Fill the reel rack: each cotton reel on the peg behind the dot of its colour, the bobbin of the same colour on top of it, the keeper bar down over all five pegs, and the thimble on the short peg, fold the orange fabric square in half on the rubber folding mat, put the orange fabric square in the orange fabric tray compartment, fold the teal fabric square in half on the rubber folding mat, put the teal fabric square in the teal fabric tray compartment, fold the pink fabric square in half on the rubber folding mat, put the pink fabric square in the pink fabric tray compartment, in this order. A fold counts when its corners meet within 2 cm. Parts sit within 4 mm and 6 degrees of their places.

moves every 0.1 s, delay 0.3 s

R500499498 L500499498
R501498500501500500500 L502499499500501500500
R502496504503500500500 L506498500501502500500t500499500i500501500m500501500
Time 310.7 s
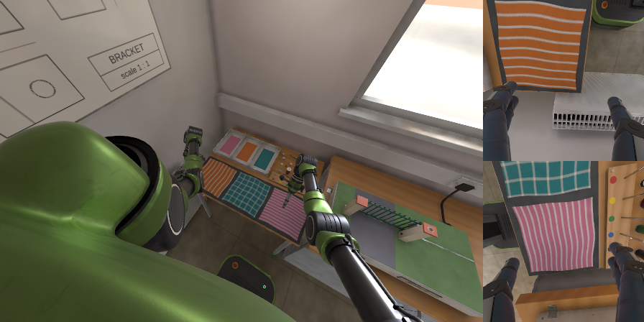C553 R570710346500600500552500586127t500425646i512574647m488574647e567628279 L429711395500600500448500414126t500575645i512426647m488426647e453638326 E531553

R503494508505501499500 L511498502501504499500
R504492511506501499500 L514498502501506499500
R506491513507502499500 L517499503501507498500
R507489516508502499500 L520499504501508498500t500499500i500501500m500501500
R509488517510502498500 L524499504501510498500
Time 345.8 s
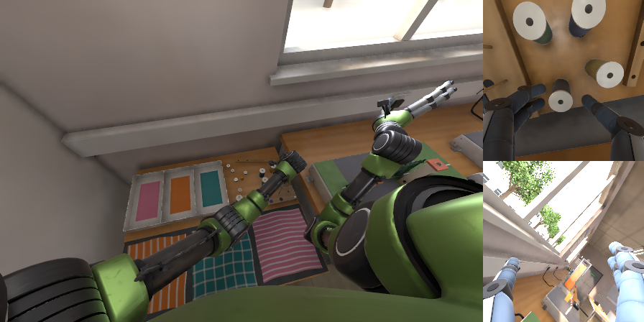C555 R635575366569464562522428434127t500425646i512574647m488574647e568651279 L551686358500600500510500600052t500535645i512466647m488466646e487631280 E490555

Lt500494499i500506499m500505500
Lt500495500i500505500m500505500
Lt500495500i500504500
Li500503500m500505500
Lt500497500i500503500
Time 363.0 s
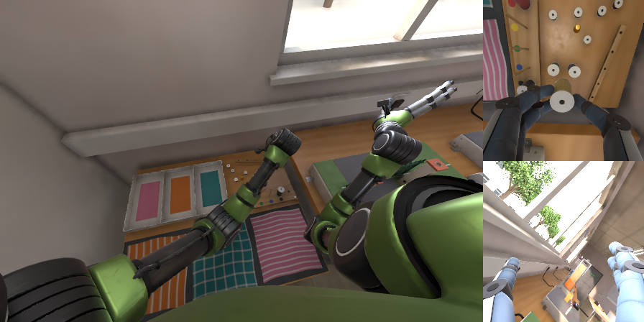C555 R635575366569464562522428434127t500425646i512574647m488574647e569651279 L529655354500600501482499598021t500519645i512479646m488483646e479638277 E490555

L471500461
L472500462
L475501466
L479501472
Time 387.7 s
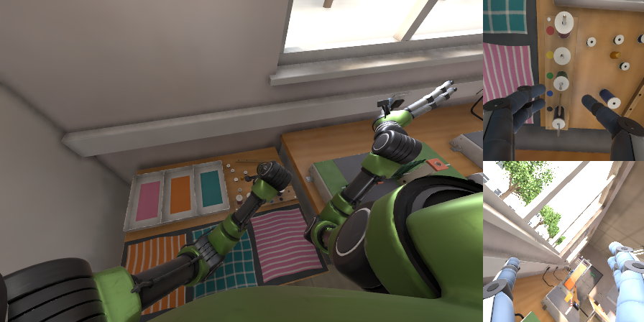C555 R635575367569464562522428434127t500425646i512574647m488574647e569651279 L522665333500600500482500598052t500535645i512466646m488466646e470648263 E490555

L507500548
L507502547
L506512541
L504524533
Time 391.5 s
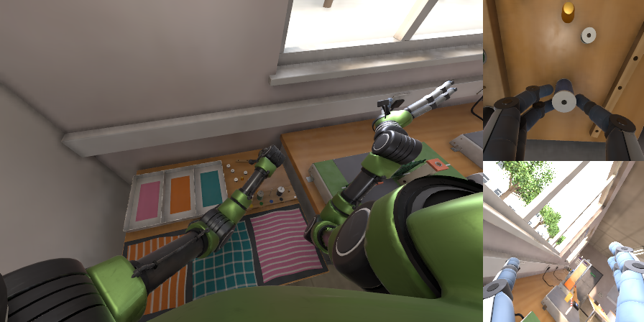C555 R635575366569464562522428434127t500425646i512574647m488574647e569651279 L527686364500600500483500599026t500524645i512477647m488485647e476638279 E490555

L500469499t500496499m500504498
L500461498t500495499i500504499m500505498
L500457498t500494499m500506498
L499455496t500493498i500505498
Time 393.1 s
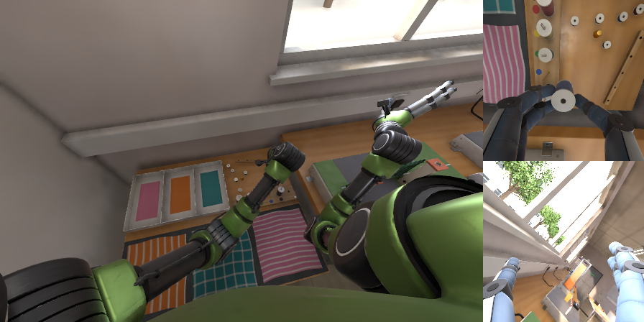C555 R635575366569464562522428434127t500425646i512574647m488574647e569651279 L532656341500600501483499599021t500521645i512480647m488486647e479641271 E490555

hold
hold
hold
L500500498499500502500
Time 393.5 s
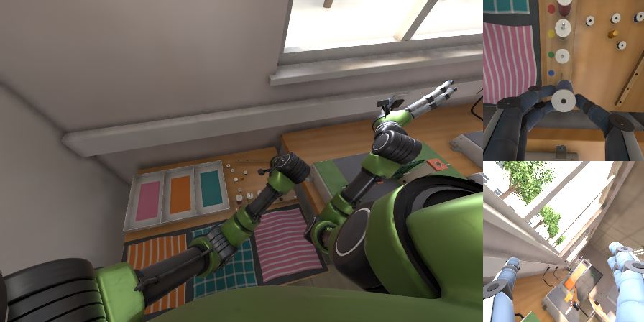C555 R635575367569464562522428434127t500425646i512574647m488574647e569651279 L534658333500600500483500599022t500522645i512480646m488486646e478643267 E490555

L500500498497500503500
L501500497496500505500
L501500497496500505500
hold
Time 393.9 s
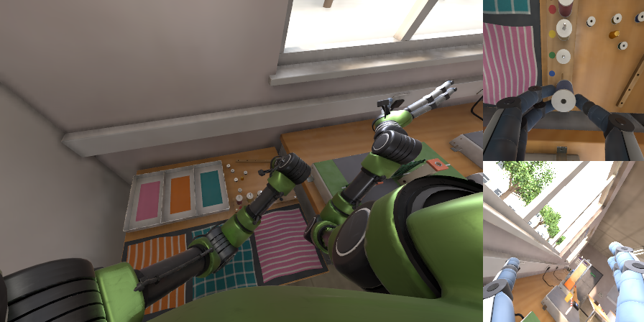C555 R635575367569464562522428434127t500425646i512574647m488574647e569651279 L534658333499600500483500599022t500522645i512480646m488486646e479643266 E490555

hold
hold
hold
L499500499
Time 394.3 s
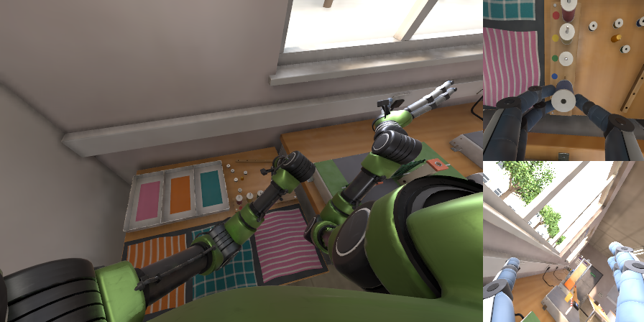C555 R635575367569464562522428434127t500425646i512574647m488574647e569651279 L534658332494600495483504598022t500522645i512480646m488486646e481641268 E490555

L500502499
L500504499
L499505499
L499506499
L499506499
L499507499
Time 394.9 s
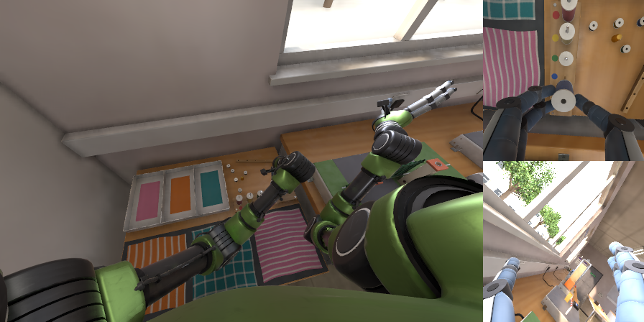C555 R635575367569464562522428434127t500425646i512574647m488574647e569651279 L535659332494600495483504598022t500522645i512480646m488486646e481641268 E490555

L499506499
L499506498
L499506498
L499506498
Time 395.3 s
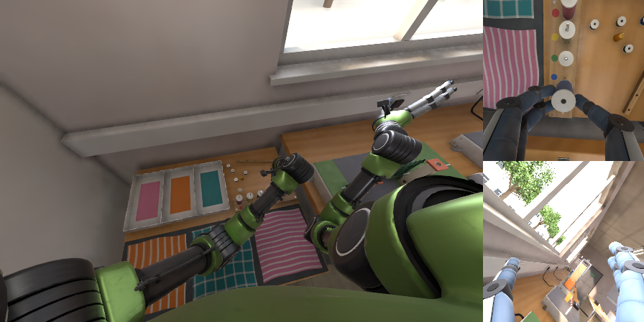C555 R635575367569464562522428434127t500425646i512574647m488574647e569651279 L535662332494600495483504598022t500522645i512480646m488486646e480642267 E490555

L499506499
L499506499
L499506499
L499506499
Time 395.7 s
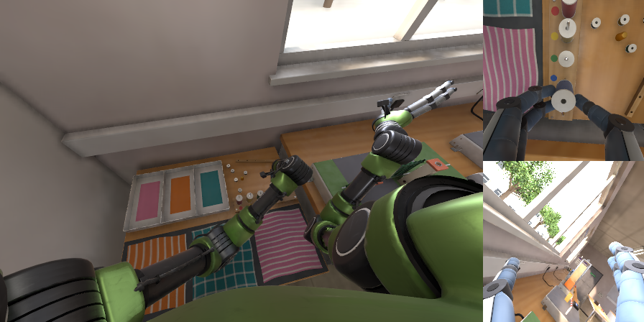C555 R635575367569464562522428434127t500425646i512574647m488574647e569651279 L534664332494600495483504598022t500522645i512480646m488486646e480642267 E490555

L500506499
L499507499
L499507499
L499506499
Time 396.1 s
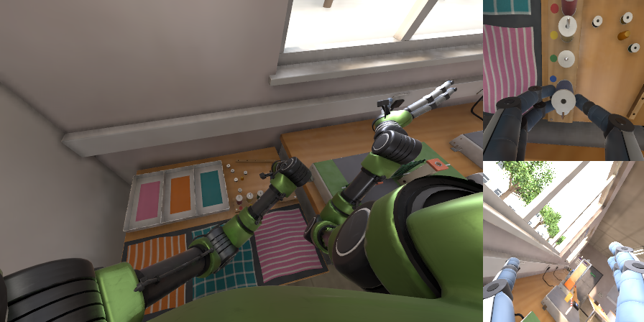C555 R635575367569464562522428434127t500425646i512574647m488574647e569651279 L534667332494600495483504598022t500522645i512480646m488486646e479643266 E490555

L499506499
L499506499
L499506499
L500506499
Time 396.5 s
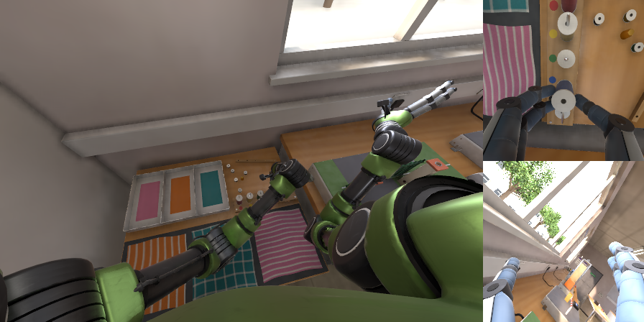C555 R635575367569464562522428434127t500425646i512574647m488574647e569651279 L534669332494600495483504598022t500522645i512480646m488486646e478643266 E490555

L500506498
L500506498
L499506499
L499506499
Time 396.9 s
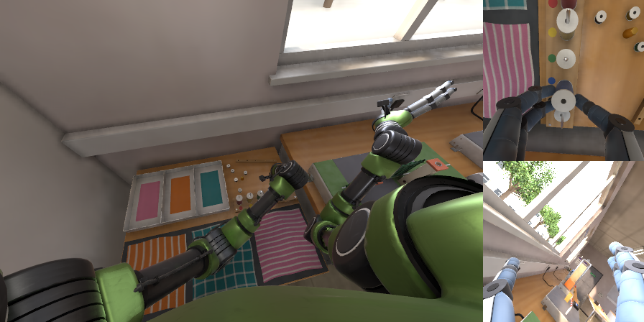C555 R635575367569464562522428434127t500425646i512574647m488574647e569651279 L534672332494600495483504598022t500522645i512480646m488486646e478644265 E490555

L499506499
L499506499
L499507499
L499507499
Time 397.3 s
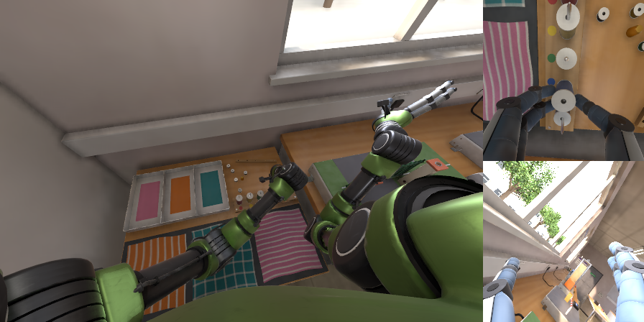C555 R635575367569464562522428434127t500425646i512574647m488574647e569651279 L534674332494600495483504598022t500522645i512480646m488486646e477644265 E490555

L499507499
L499506499
L499506499
L499506498
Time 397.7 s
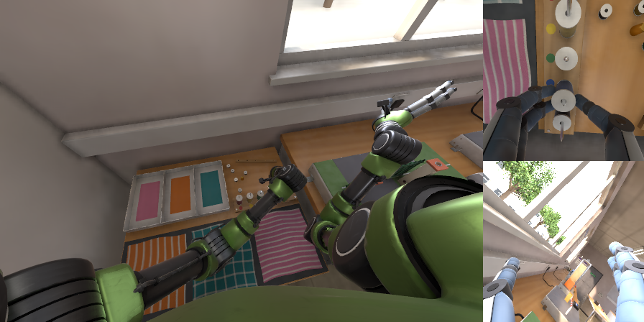C555 R635575367569464562522428434127t500425646i512574647m488574647e569651279 L534677332494600495483504598022t500522645i512480646m488486646e477645264 E490555

L499506498
L500506499
L500506499
L500506499
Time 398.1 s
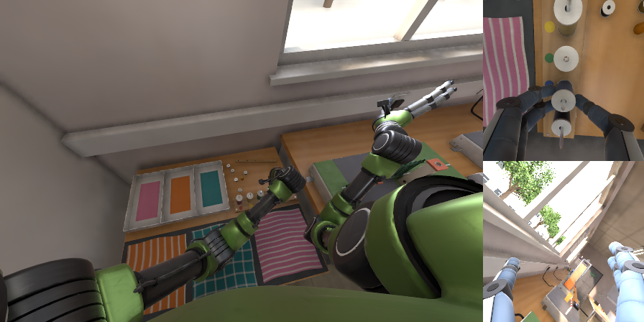C555 R635575367569464562522428434127t500425646i512574647m488574647e569651279 L534680332494600495483504598022t500522645i512480646m488486646e476645264 E490555

L499505499
hold
Lt500492498i500505499m500507497
L499499499t500491498i500506499m500509497
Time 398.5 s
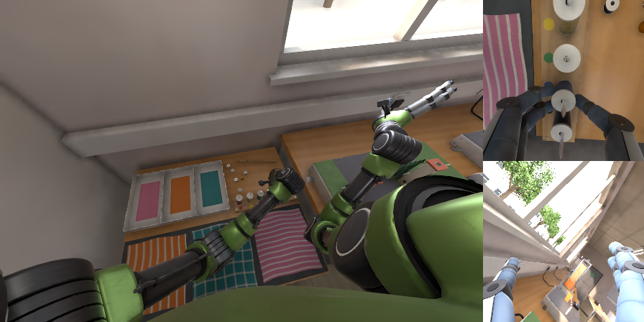C555 R635575367569464562522428434127t500425646i512574647m488574647e569651279 L535682332494600495483504598022t500522645i512480646m488486646e476645264 E490555

hold
hold
Lt500491497
hold
hold
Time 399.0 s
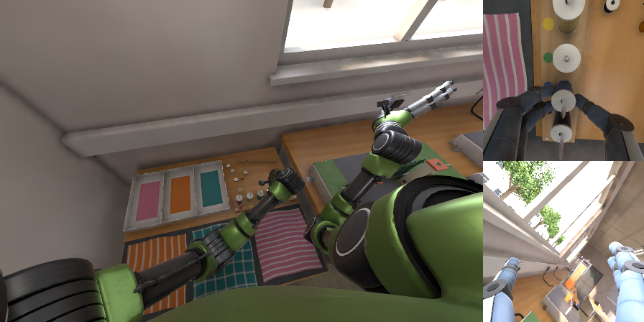C555 R635575367569464562522428434127t500425646i512574647m488574647e569651279 L535682332494600495483504598021t500521645i512480646m488486646e476645264 E490555

Lt500495498i500504499m500505498
Lt500499500i500501500m500501500
Lt500501500i500499500m500499500
Lt500502500i500497500m500497500
Lt500503500i500496500m500496500
Lt500506500i500493500m500491500
Lt500508500i500492500m500486500
Lt500505500m500489500
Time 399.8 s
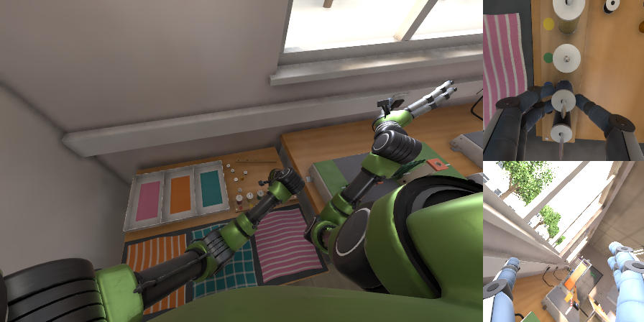C555 R635575367569464562522428434127t500425646i512574647m488574647e569651279 L534682332494600495483504598025t500523645i512479647m488484647e476645264 E490555

Lt500503500
hold
L499494499
L499479499
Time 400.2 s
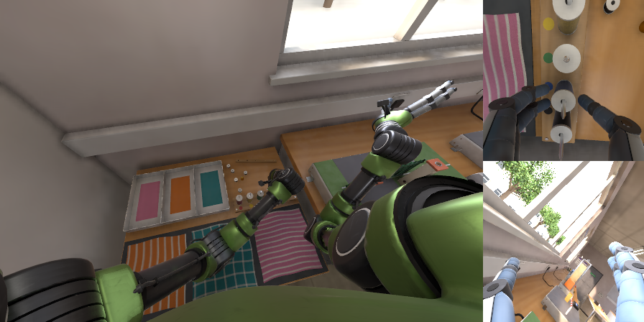C555 R635575367569464562522428434127t500425646i512574647m488574647e569651279 L534682332494600495483504598043t500531645i512470647m488471647e476645264 E490555

L500464499
L500456499
L500460499
L499474499
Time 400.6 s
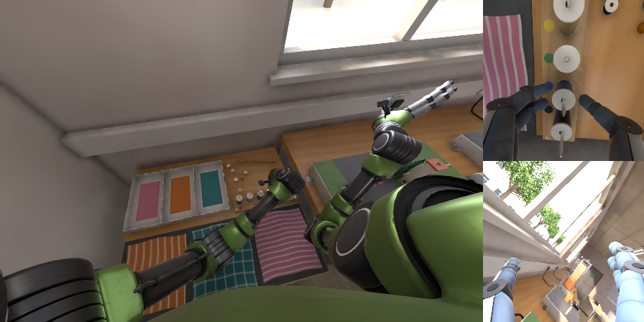C555 R635575367569464562522428434127t500425646i512574647m488574647e569651279 L534680332494600495483504598044t500531645i512470647m488470647e476645264 E490555

hold
hold
hold
L498500501
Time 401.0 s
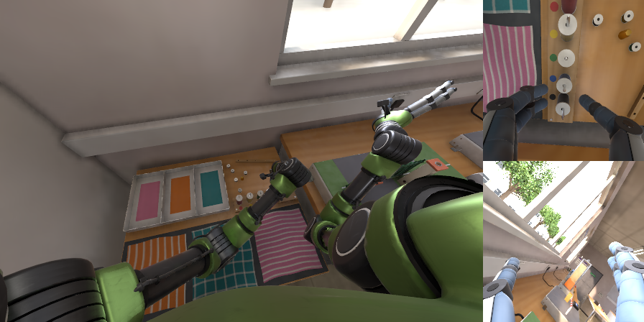C555 R635575367569464562522428434127t500425646i512574647m488574647e569651279 L535666332494600495483503598044t500531645i512470647m488470647e479643266 E490555

L496500503i500501500m500501500
L493500506m500500499
L491500508m500501500
L489501511
